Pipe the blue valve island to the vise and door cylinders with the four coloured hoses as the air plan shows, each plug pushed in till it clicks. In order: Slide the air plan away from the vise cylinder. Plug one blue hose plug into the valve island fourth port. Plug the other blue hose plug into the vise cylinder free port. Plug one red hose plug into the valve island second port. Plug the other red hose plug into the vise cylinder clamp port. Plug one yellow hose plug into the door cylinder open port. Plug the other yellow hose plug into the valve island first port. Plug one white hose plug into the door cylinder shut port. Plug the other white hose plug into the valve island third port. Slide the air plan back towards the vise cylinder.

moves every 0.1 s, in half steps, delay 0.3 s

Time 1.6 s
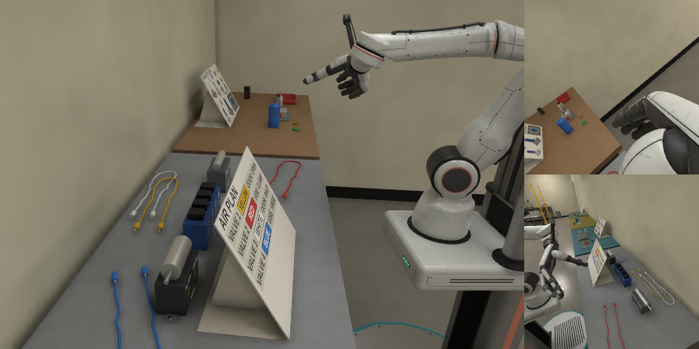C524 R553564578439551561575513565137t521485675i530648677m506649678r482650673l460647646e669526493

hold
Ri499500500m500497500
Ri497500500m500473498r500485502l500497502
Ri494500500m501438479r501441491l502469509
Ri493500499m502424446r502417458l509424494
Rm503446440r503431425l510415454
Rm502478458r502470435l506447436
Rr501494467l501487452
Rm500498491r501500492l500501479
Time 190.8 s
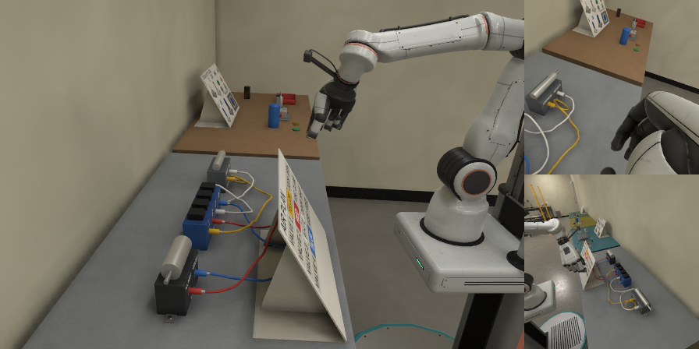C524 R538597521467594490512515598014t524542655i524592656m509562605r486557594l470555585e661520501

R529566417499502498500
R529568417502502499500
R525566418502500499500
R523570417502500499500
R523570417503500501500
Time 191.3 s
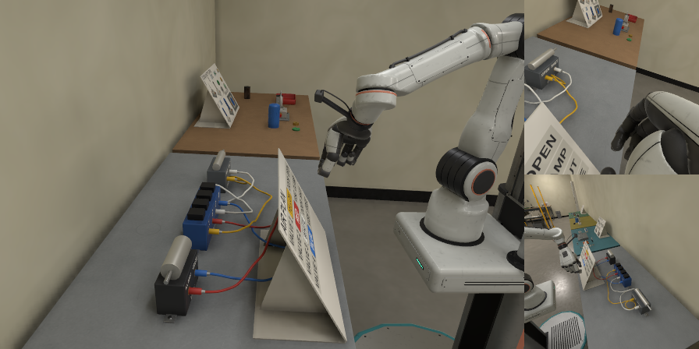C524 R544613500468595495516511598014t524542655i524592656m509562605r486557594l470555585e656519505

R523570419505500502500
R523572419503500503500
R523574419503500503500
R525570423504498505500
R523566430502498506500
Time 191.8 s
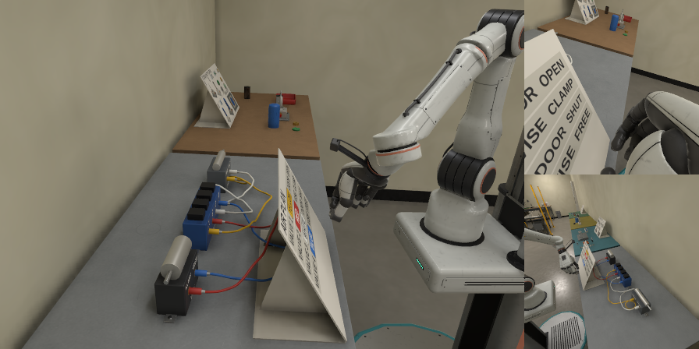C524 R550632478465594502517504598014t524542655i524592656m509562605r486557594l470555585e639517498

R516562445500498504500
R502554470
R490544491
R492524501
R498506501497500499500
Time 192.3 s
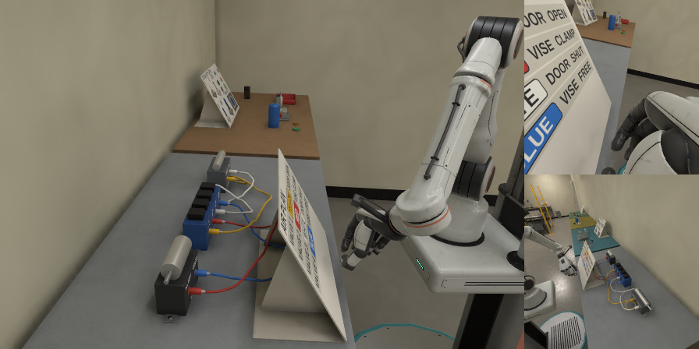C524 R555650459459591508518499598014t524542655i524592656m509562605r486557594l470555585e624521478

hold
hold
R486500503
R472500504
R469500503
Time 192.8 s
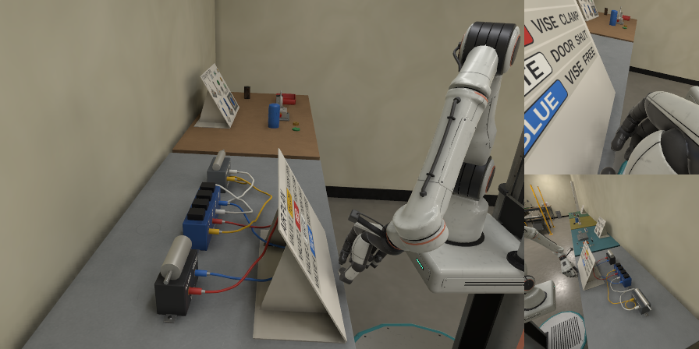C524 R554656457460591507518500598014t524542655i524592656m509562605r486557594l470555585e620523473

R474498503
R474498503
R470498505
R470500505
R469500503
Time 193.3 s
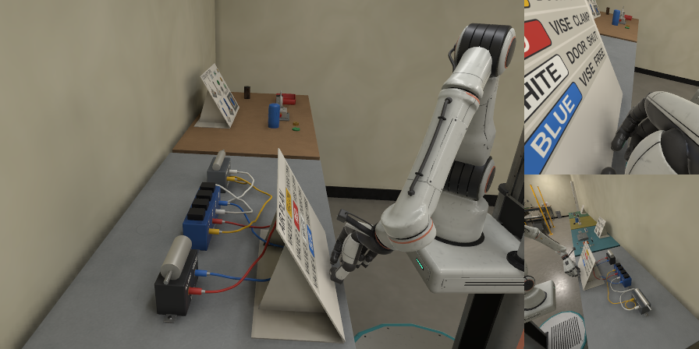C524 R548657457460591507517500598014t524542654i524592656m509562605r486557594l470555585e617524472

R469500503
R467498504
R467498504
R469500503
R469500503i500499500
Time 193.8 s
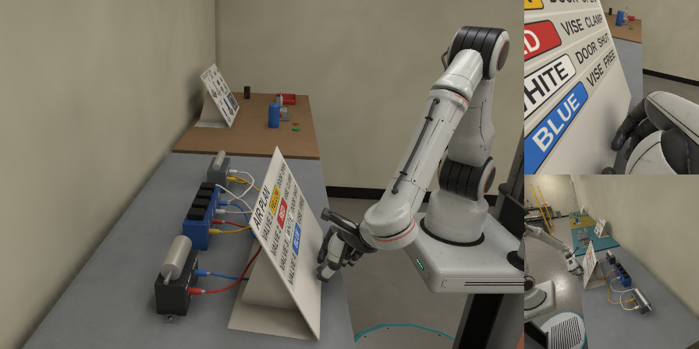C524 R539656458460591507517500598014t524542654i524592656m509562605r486557594l470555585e612526471

R472500504
R474498503
R477498502
R482500502
R486500503
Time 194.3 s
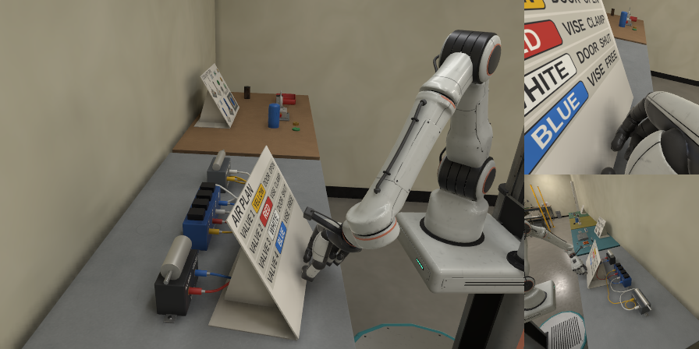C524 R531657458460591507518500598014t524542654i524592656m509562605r486557594l470555585e608528470

Rt501499501
hold
Rt502499501
Rt502498501
R501500502
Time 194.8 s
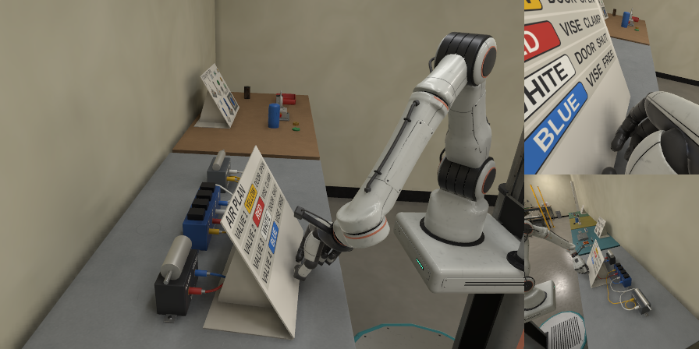C524 R527656459460591507517500598013t523543654i524592656m509562605r486557594l470555585e607528470

R509498501
R520496501t502495501i500503500
R532486501t500493501i499505500
R543472501t499498500i499502500
R549452499t498495500i499506500
R551436500t497491507i498509507
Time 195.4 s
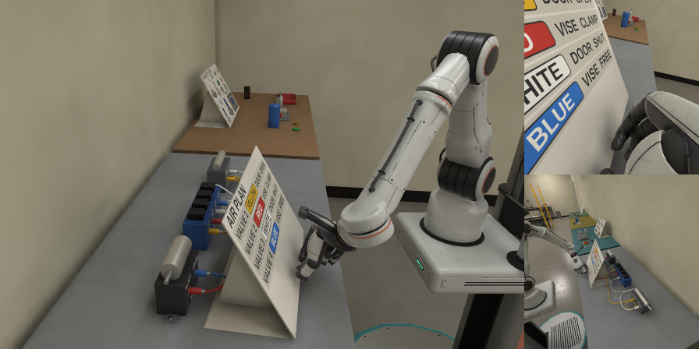C524 R531655458460591507517500599019t525538655i524594656m509562605r486557594l470555585e610527471

R545422500t495490510i498508508
R539414501i498507509
R532410501t497498504
R524414502t498500501i500502502
R515430501
